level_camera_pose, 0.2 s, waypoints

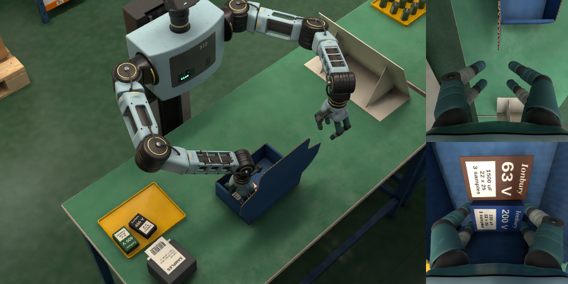R 78 1672 1019, 1 100 0, 66 -1 -75, 77, tips 19 -46 131, 19 47 131, -19 46 131, -19 -47 131. L 373 1438 1147, 0 100 0, -66 0 76, 36, tips 19 26 131, 19 -26 131, -19 -26 131, -19 26 131. Base. Camera 2500, -1 80 61, 100 1 0
R520918505501600500566499425077t500500500i500500500m500500500r500500500 L593860537500600500434500576036t500500500i500500500m500500500r500500500 B500500500

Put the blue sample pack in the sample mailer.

R520919505501600500566499425062t500520499i500470497m500471497r500530497 Lm500500501
